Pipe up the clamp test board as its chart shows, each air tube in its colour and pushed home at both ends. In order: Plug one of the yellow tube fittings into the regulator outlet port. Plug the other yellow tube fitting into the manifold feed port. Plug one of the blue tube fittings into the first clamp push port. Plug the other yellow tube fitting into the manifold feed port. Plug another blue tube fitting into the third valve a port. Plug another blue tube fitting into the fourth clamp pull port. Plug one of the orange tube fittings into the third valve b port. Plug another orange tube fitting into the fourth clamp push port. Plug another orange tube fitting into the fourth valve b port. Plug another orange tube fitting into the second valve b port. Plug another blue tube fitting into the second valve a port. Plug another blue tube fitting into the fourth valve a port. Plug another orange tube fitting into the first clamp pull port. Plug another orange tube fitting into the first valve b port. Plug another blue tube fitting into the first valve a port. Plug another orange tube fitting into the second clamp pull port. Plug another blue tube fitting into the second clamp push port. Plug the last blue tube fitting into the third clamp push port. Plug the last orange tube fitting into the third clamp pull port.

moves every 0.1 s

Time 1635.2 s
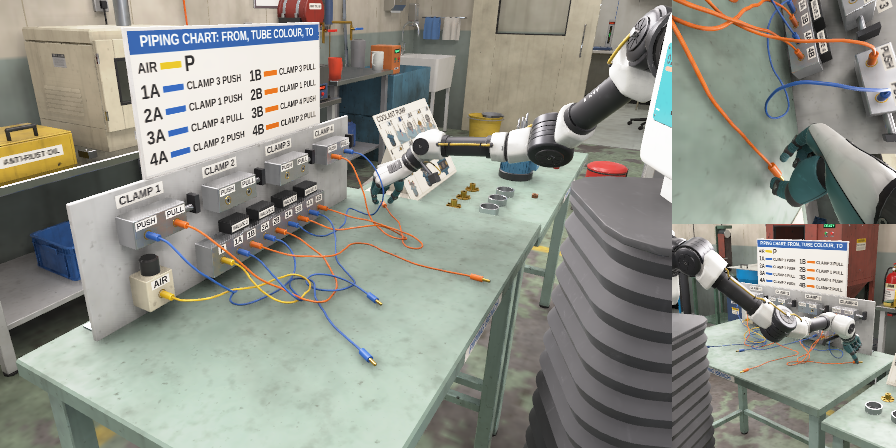C522 R537628603491588546402500481014t515527624i515567625m506544574r490541566l479539560e623567535

R501503498
R501501499
R501500499
R501500498
hold
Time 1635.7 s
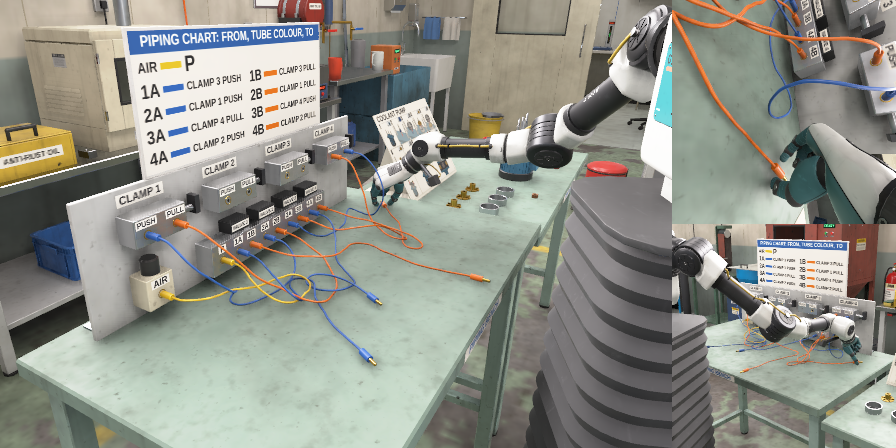C522 R537629603491588546402500481014t514527624i515567625m506544574r490541566l479539560e622567534

hold
Rt501505500i500496500
hold
Rt501505500i500496500
Rt501505500i500495500
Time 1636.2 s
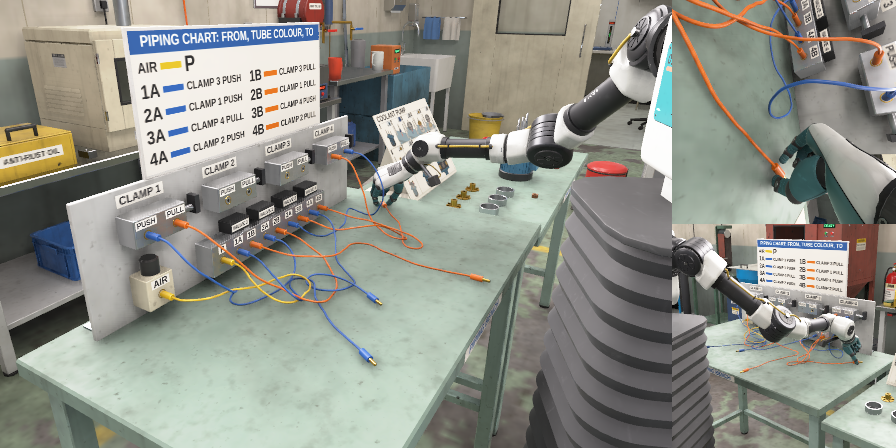C522 R537629603491588546402500481008t514530625i515564625m506544574r490541566l479539560e622567534

Rt501505500
Rt501505500i501495500
Rt501505500i501494500
Rt501505500i501494500
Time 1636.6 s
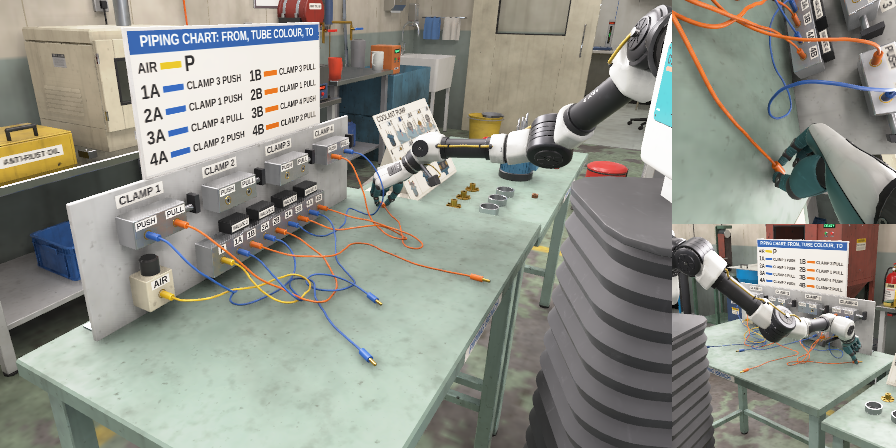C522 R537629603491588546402500481002t515535625i515560626m506544574r490541566l479539560e622567534

Rt500505500i501493500
Rt501504498i501495498
Rt501508497i502491496m500500498r500500498l500500498
Rt501512495i502487494m500500497r500500497
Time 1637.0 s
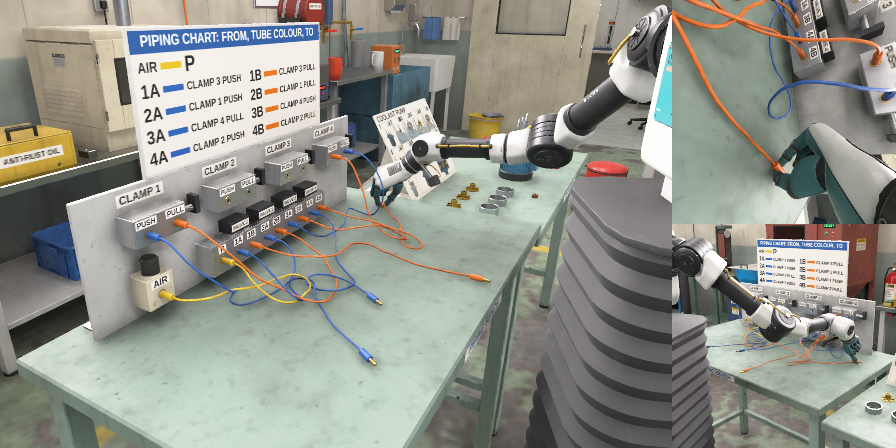C522 R537629603490588546402499481000t515536624i516559626m506544573r490541565l479539559e622567534

Rt501512496l501500497
Ri502488496m500500497r500500497l501501497
Rm500500497r500500497
Rm500500497l500500498
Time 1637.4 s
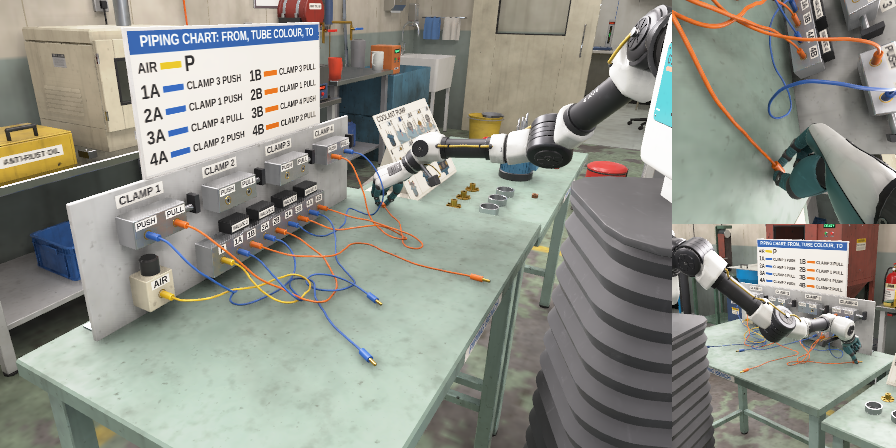C522 R537629603491588546402500481000t515537624i516558625m506544569r490541561l479540555e622567534

Rm500500497r500500497l500500498
hold
R501499499m500500497r500501497l500501498
R501497499
R504496498500502500500m500500497l500501498
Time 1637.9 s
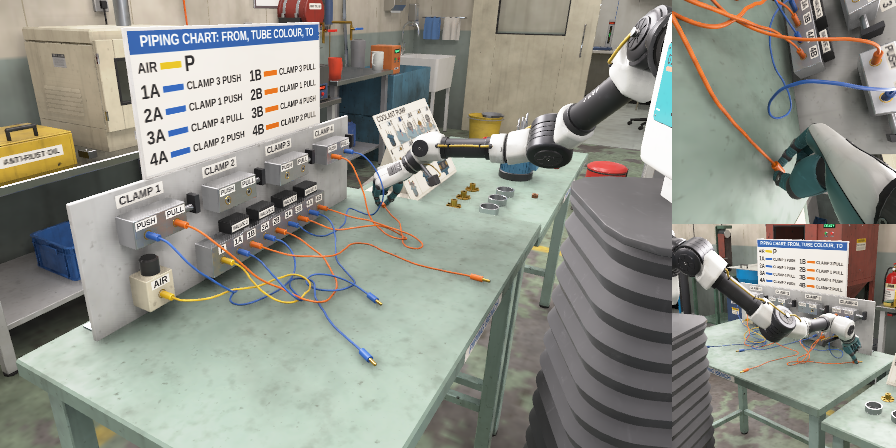C522 R537629603491588546402500481000t515537624i516558625m507545566r490541558l479540552e622567534

R509496497500505500500t502510497i502490497m500500497r499501498
R513496495500509500500t501506498i501494498l500501499
R516497494500512500500t501505499i501495499m499500500r500501500l500500501
R517498492500515500500m500500502r500500502
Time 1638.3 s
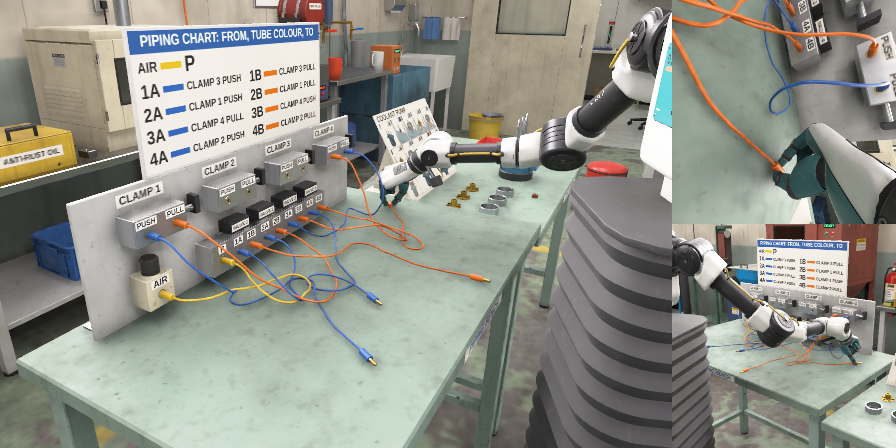C522 R543628601498588547400500495000t515536624i516559626m506545564r490542557l478541552e629569534

R516499490500516500500l501499502
R515500489500516500500t501506498i501493498m500500502r500500502
R515499489500515500500t501507497i501492497
R514498489499515500500t501505498i501494498
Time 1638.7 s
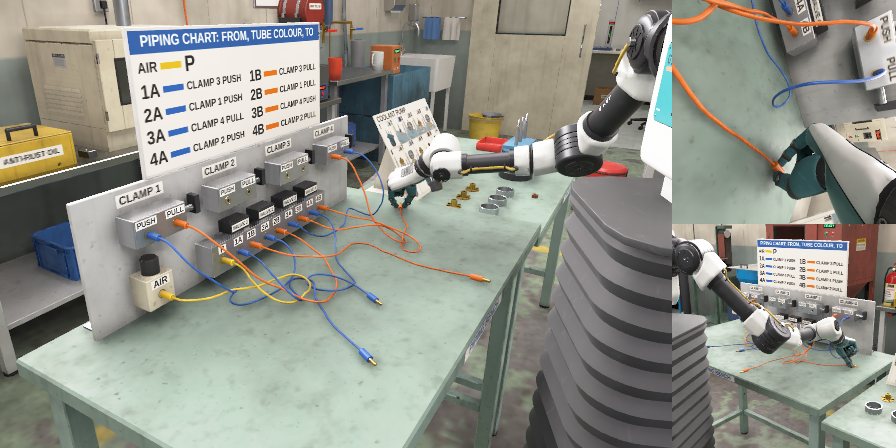C522 R549628597508589546401500517000t515536624i516558626m506544566r490542559l479540553e637571532

R514497489498516501500i500495498
R513498488497516501500t501506499
R513499488496515501500
R512498488495514502500
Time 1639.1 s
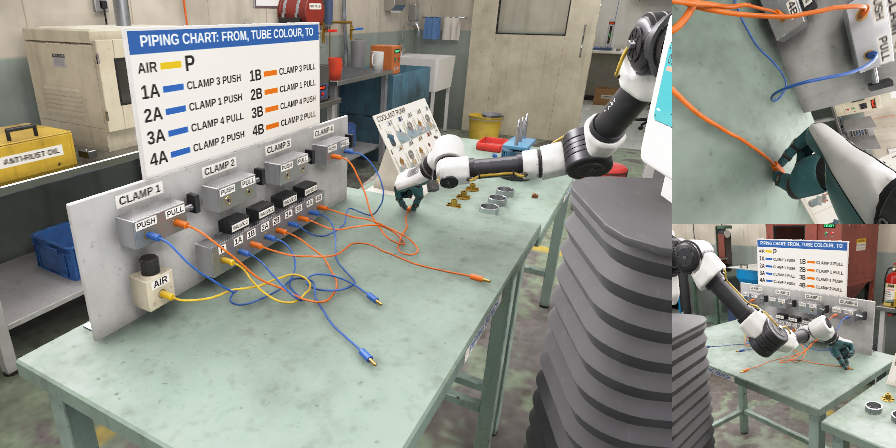C522 R555628593516591539408500538000t515536625i516558625m506545566r490542559l479540553e641573531

R512498489494514503500
R512498489493514503500
R512498488493514503500
R512498488493514504500
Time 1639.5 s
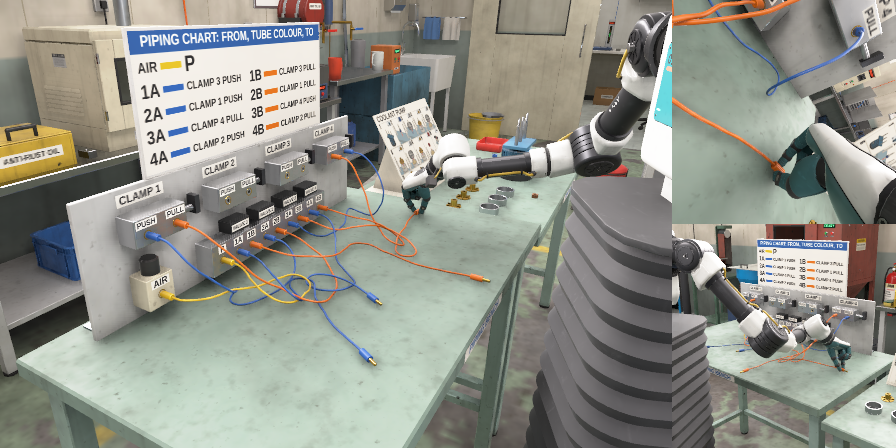C522 R560628588517595527417500556000t515536625i516558626m506545566r490542559l479540553e646571532

R511498488493513505500
R511498488493513505500
R511498489493513505500
R510499489493512506500
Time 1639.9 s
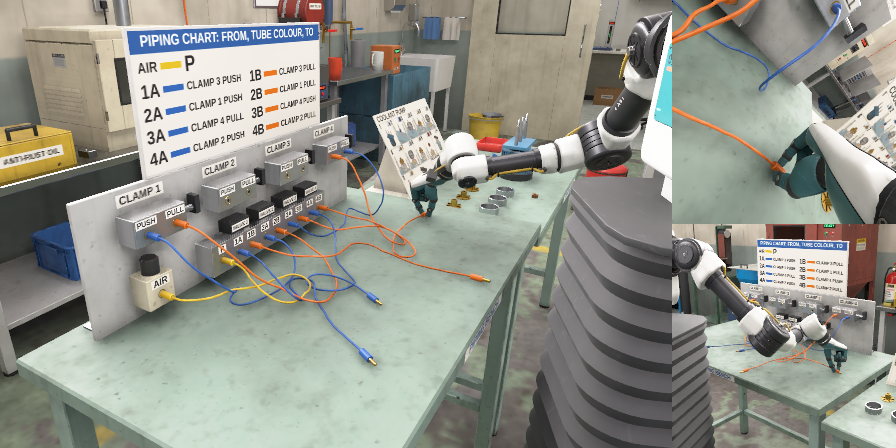C522 R564628583514598515427500569000t515536625i516558626m506545566r490542559l479540553e651568534

R510499489493512507500
R510499489494512507500
R510499488494513507500
R510499487494512507500
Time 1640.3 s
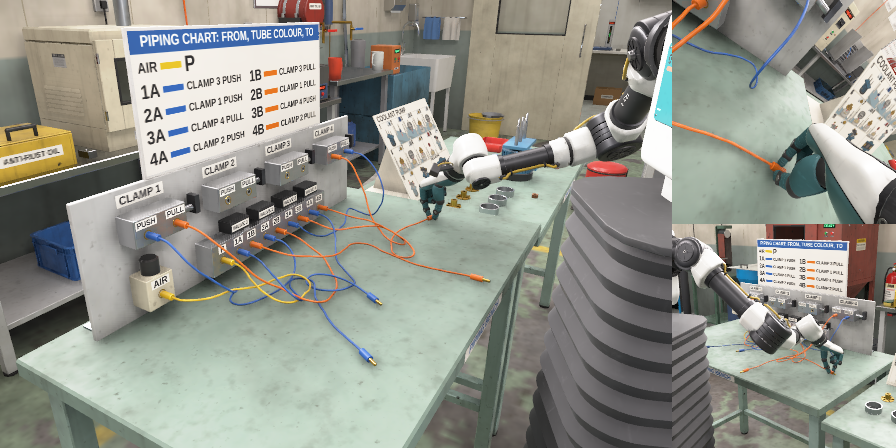C522 R568628578504600504443500582000t515537624i516558625m506545566r490542559l479540553e657564536

R510499487494512508500
R509499488495512508500t500506498i501493498
R508499487495513508500i501494498
R508498486495512509500t501507498i501493498
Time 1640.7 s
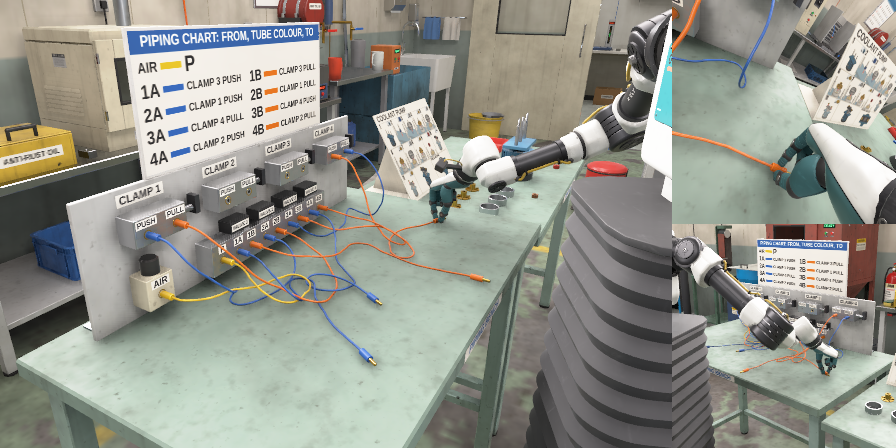C522 R571628573493600497458500591000t514537624i516558625m506545566r490542559l479540553e662559539

R509498485496512509500t501505499i501495499
R509499485496512509500
R508500485497513509500
R507500485497513508500t501505498i501494498
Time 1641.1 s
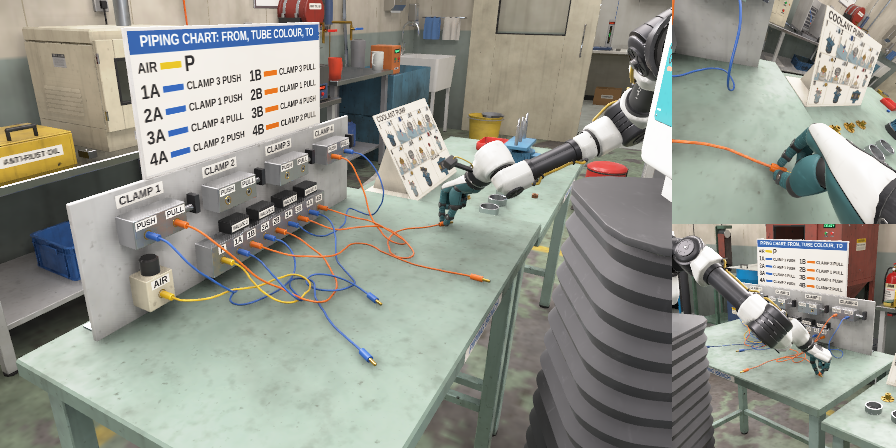C522 R575628567479598495475500597000t515538624i516558626m506545566r490542559l479540553e668555539

R507500484498513508500t501506498i501493498
R507500484498513508500m500500499r500500499
R507500484499513508500
R507500483499513508500
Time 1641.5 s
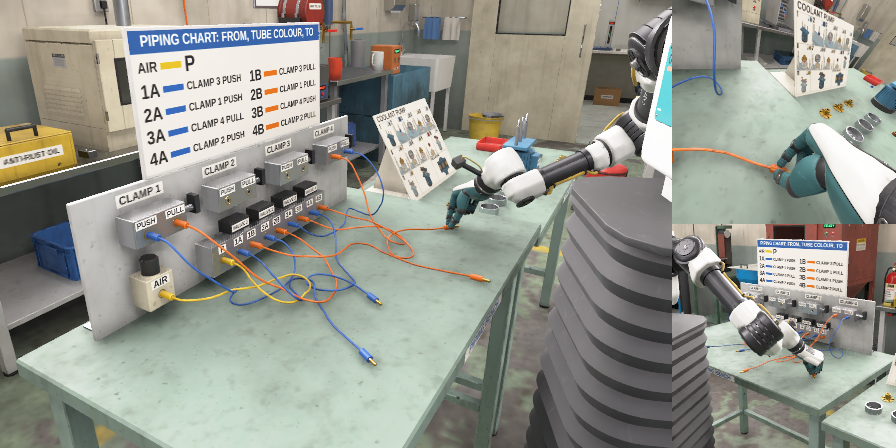C522 R577628561466594497493500600000t515539624i516556625m506545565r490542558l479540553e672559533

R507501482499514508500m500500501
R507502481500514507500r500500501
R506502480500515506500
R505502479500515505500l500500501
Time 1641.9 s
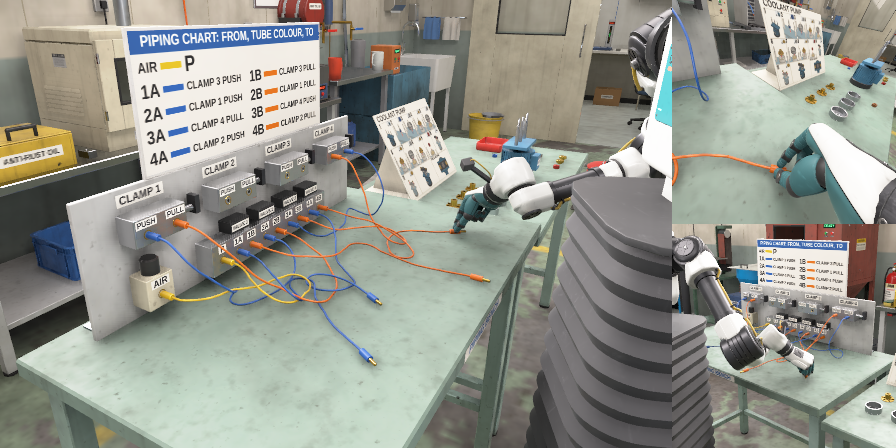C522 R580628553457590505513501599000t516540624i517556625m506545566r490542559l479540553e676569521

R504502479501515504500i500494498
R503502478501515503500
R503502478500515502500
R502502478500516501500t500505498
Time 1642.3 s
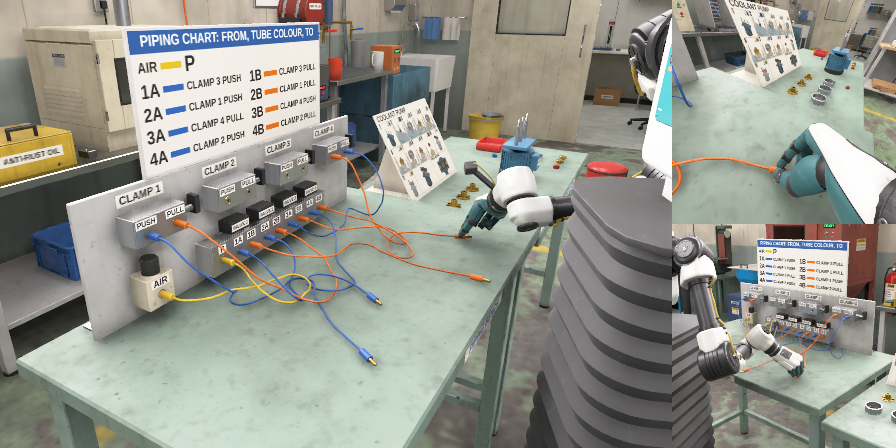C522 R582627546455588516534501594000t516540624i516554625m506545566r490542560l479540554e674581503

R502502478500516500500
R501503477499516499500
R500503476499515499500
R499503475499514499500i501495498
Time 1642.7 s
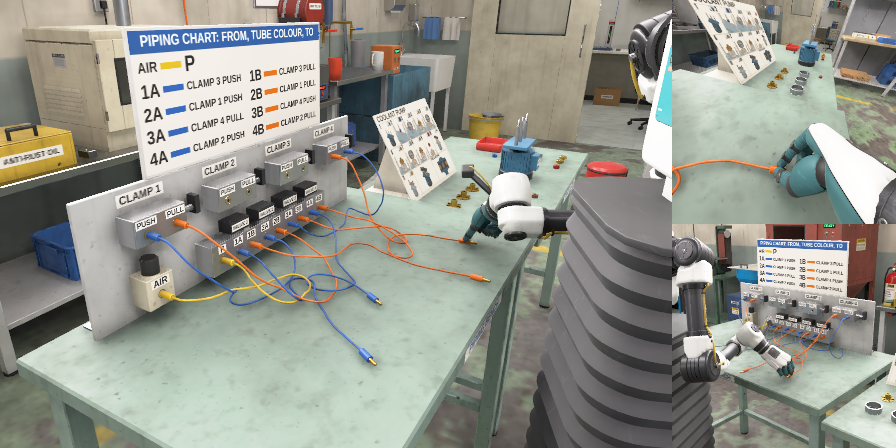C522 R582628537459588526554501584000t516541623i516554625m506545566r490542560l479540554e666589485

R499503474499513499500
R499502478499509499500
R499502486
R499503494499501499500t500505498i501494498r500500499l500501499
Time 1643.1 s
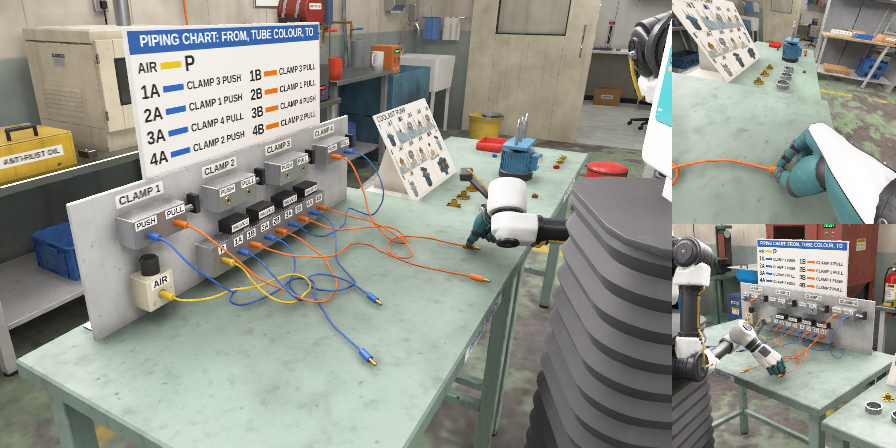C522 R583627530462588530563501578000t516541623i517554624m506545566r490542560l479540554e661592473

Rt500506498i501492497m500500499r500500498
Rt500507498m500500498r500501498l500501498
Rt499503499i500496499m500500499r500500499l500500499
hold
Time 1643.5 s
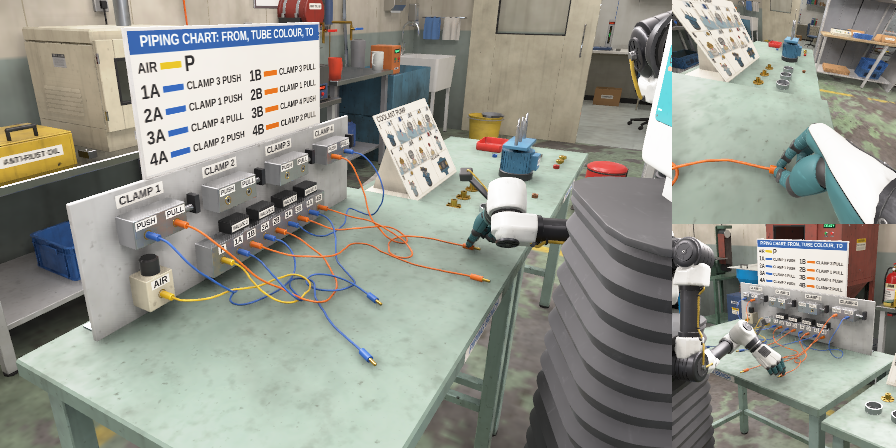C522 R583628530462588530563501578000t516541623i517554625m506545565r490542558l478541552e660592473

R499502498m500499501r500499501l501499501
R498501499t499499500i500499499m500500502r500500502l501499502
R497499499t499492501i499507500m500500502r500500504l501499504
R497496499t499487501i498512501m500499507r500499503l500499503
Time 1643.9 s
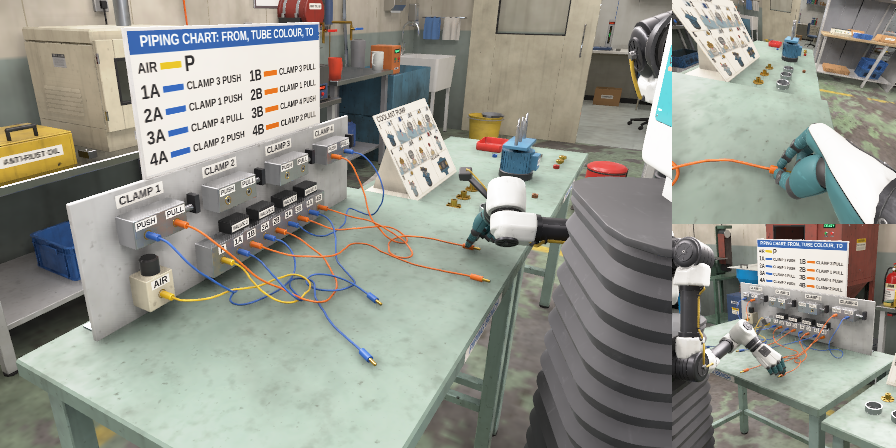C522 R582627530463588529563501578000t515537624i516556624m506544567r490542561l479540555e660592473

R497494498500499499500t499487501i498513501m500499507r500497504
R493493499500495500500r500498504l500500502
R487493500500491500500t500497500i500503500l500500502
R483493501500486500500m500500501
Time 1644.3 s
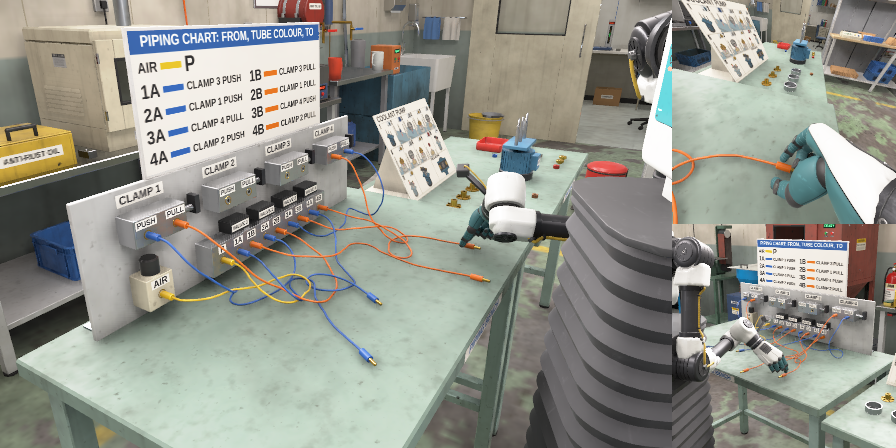C522 R579625530461588526556501583013t515527624i515567625m506543574r490539565l479539558e659592474

R480493501500482500500r500501501l500500502
R480494501500480500500
R481494500500480500500
R482494500500480500500
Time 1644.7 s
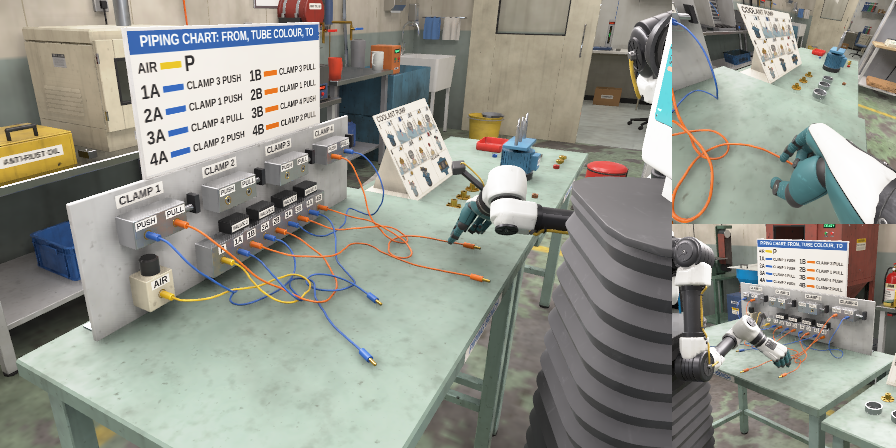C522 R571623531455588514531501595013t515527624i515567625m506543574r490540566l479539559e661592478

R483495500500480500500
R484495501500480500500
R485494501500480501500
R485494501500480501500
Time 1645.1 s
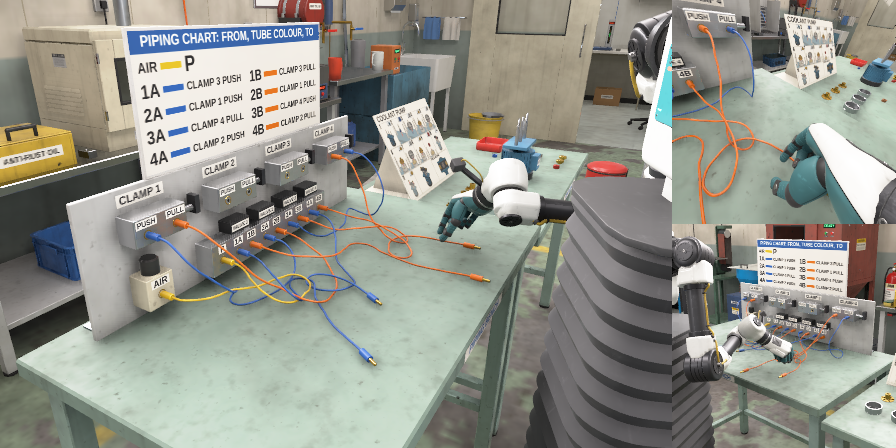C522 R564621531453588500503501600013t515527624i515567625m506543574r490540566l479540559e664590487

R485495500500481500500
R485495500500481500500
R485495500500480500500
R485495500500480500500
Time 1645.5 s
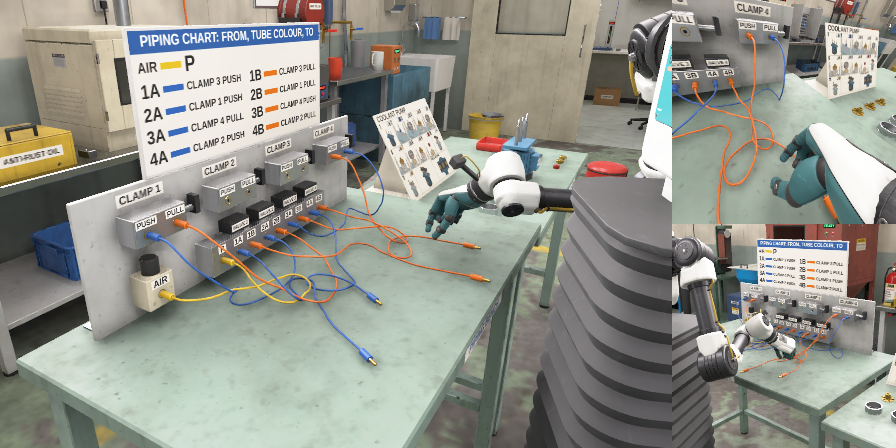C522 R558620531455588487475501597013t515527624i515567625m506543574r490540566l479539559e666586499

R486495500500480500500
R487496500500480500500
R487497500500480501500
R486497500500480501500
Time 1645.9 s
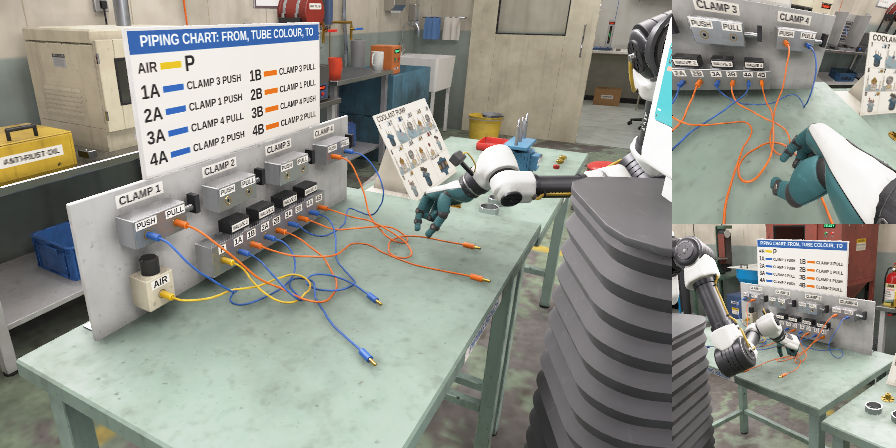C522 R553619531460588475449501586013t515527624i515567625m506543574r490540566l479540559e666580512

R486496500500480500500
R485495499500480500500
R485495499500480500500
R486495499500481500500
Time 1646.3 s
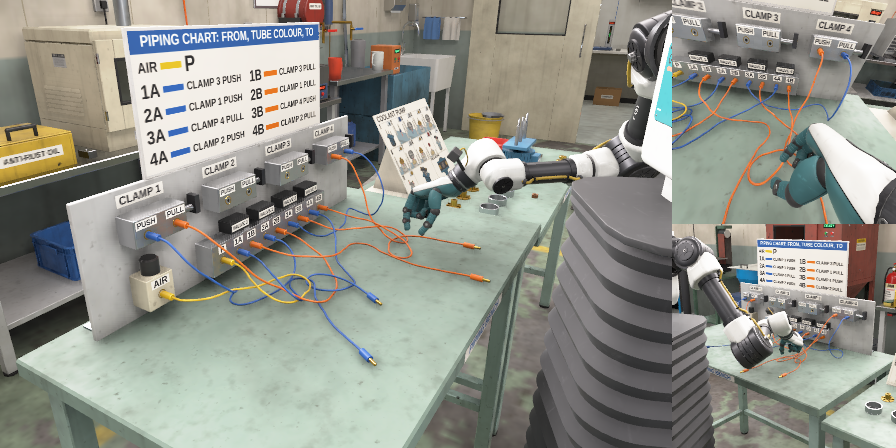C522 R548618530469588464426501568013t515527624i515567625m506543574r490540566l479540559e663574524

R486495498500481500500
R489496496500480500500
R492496496500480500500
R500498497500480500500
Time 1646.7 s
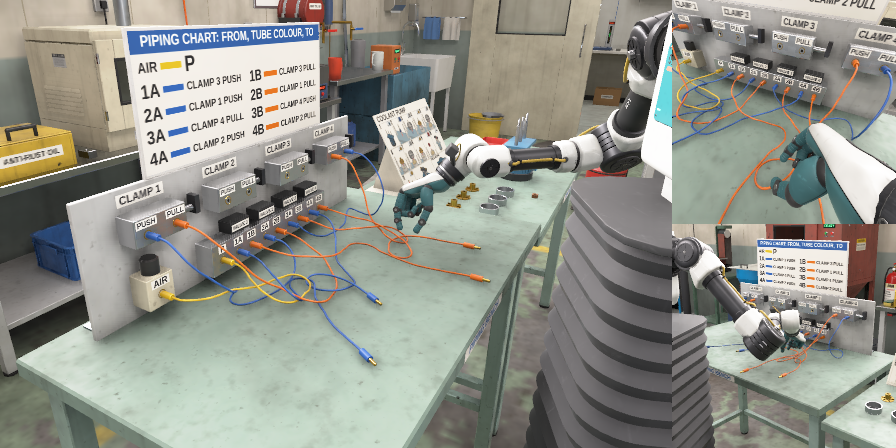C522 R544616529480588457411501545013t515527624i515567625m506543574r490540566l479540559e657569532

R507500498500480500500
R511501498500480500500
R512500499500480500500
R512501499500480500500
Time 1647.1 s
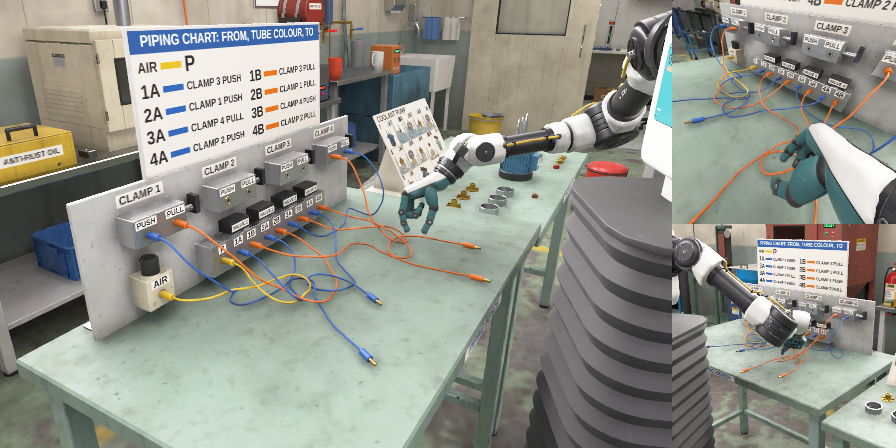C522 R549617529492588453402501518013t515527624i515567625m506543574r490540566l479540559e656558541

R512502499500480500500
R512502499500480500500
R512500500500480500500
R512500499499480500500
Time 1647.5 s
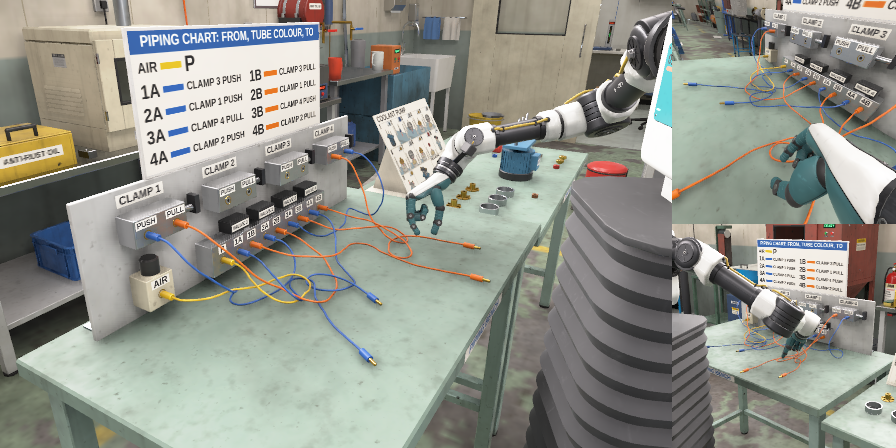C522 R555618529506588453401501489013t515527624i515567625m506543574r490540566l479540559e653553545

R512501499499480500500
R513502500500480500500
R514502501500480500500
R515502501500480500500
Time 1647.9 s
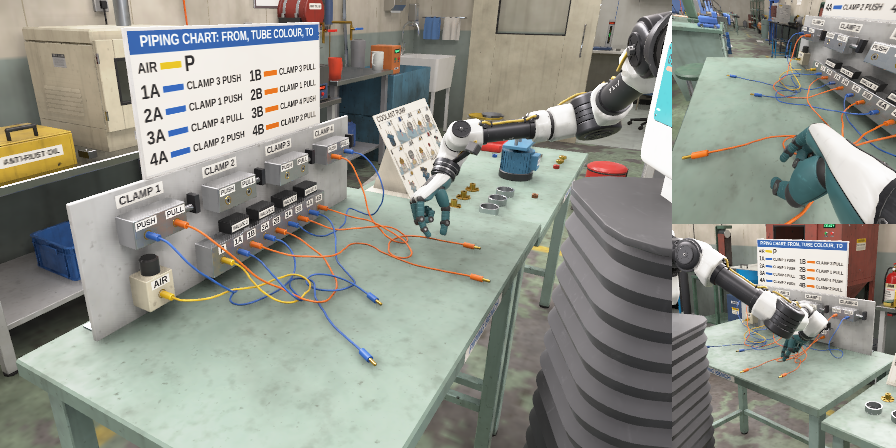C522 R560620530517588455406500465013t515527624i515567625m506543574r490540566l479540559e649554545

R515502500500480500500
R516503500500480500500
R517503500500480500500
R519503500500480499500
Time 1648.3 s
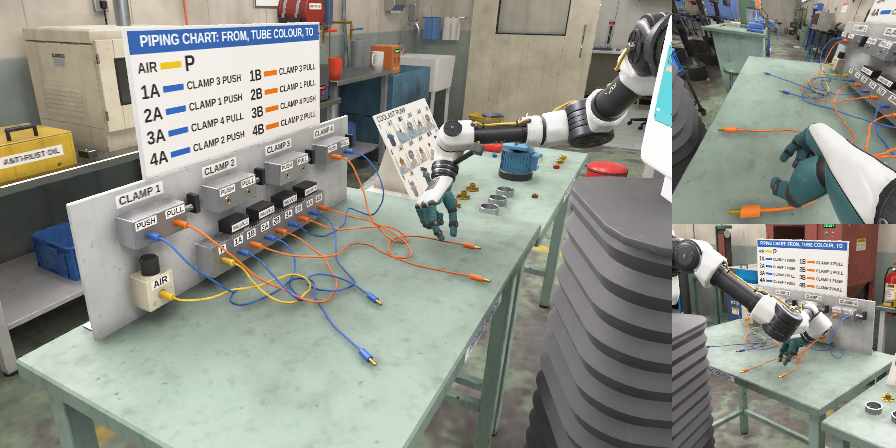C522 R568622530530588463422500437013t515527624i515567625m506543574r490540566l479540559e645558543

R521503501501481499500
R523503501501486500500
R522502501500491500500
R518502501
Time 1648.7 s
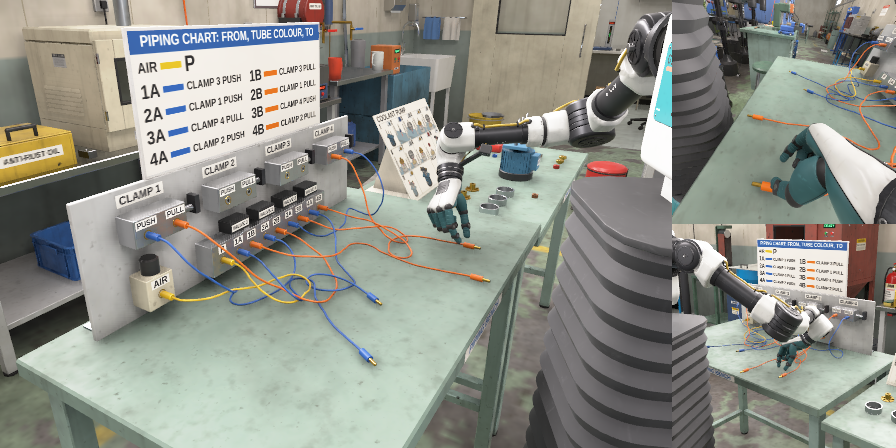C522 R577623531536588469435500424013t515527624i515567625m506543574r490540566l479540559e646558543

R513501501
R507500500
hold
R500498499
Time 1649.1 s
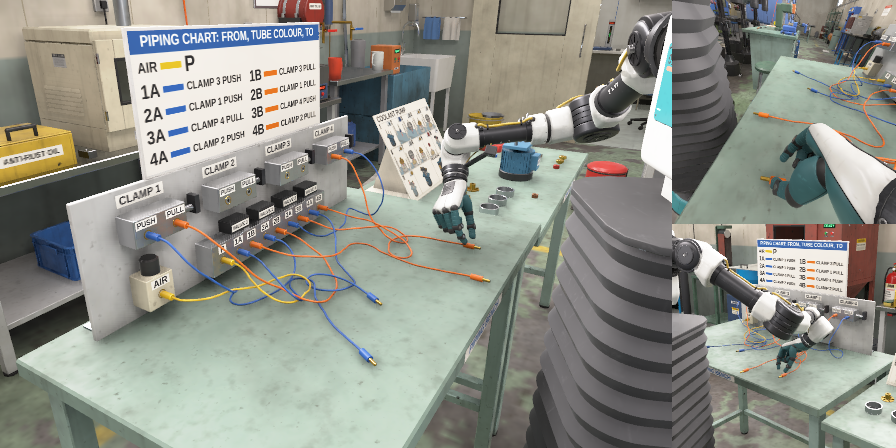C522 R580624532536588469435500424013t515527624i515567625m506543574r490540566l479540559e648556544

hold
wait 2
R500499499
R499500500
hold
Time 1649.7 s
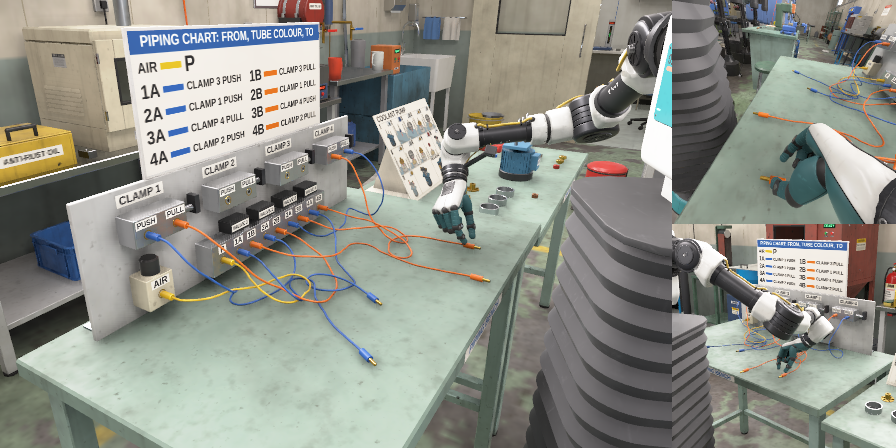C522 R580624532536588469435500424013t515527624i515567625m506543574r490540566l479540559e648556544

R500499499
hold
hold
hold
R500500502500496500500
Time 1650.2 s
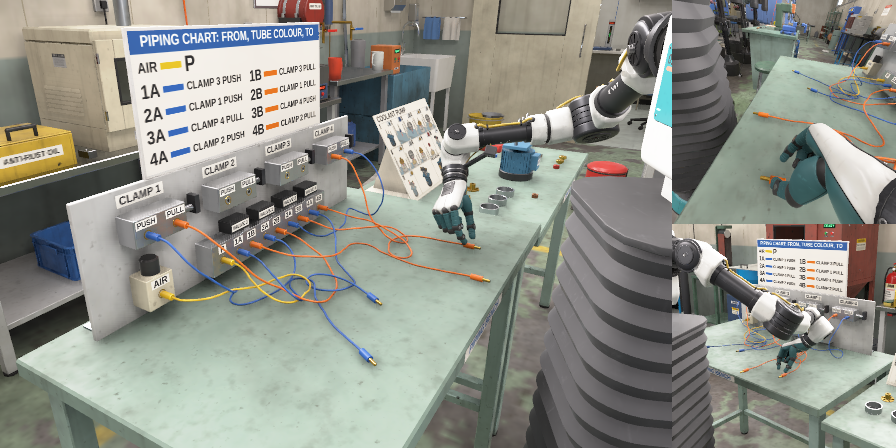C522 R580624532536588469435500424013t515527624i515567625m506543574r490540566l479540559e648556544

R501502504500492500500
R501503505500491500500
R501504504501491500500
R501505502500494500500
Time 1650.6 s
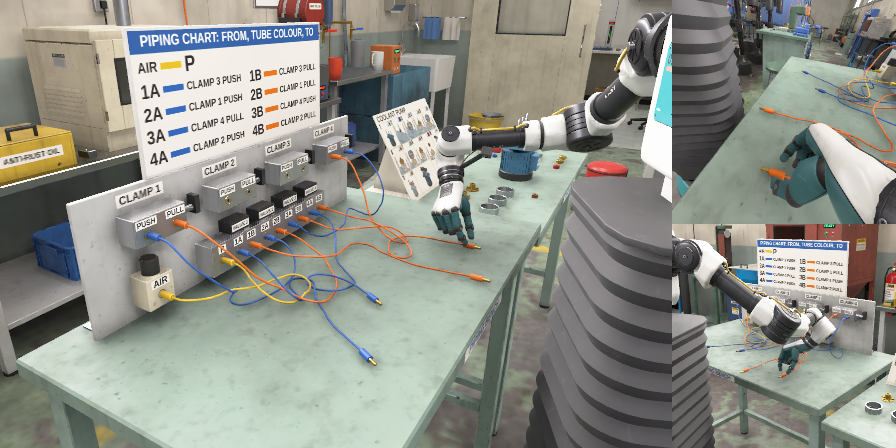C522 R581626534539588473444500417013t515527624i515567625m506543574r490540566l479540559e644561541

R500505499
R500505499
R500504499
R501503499
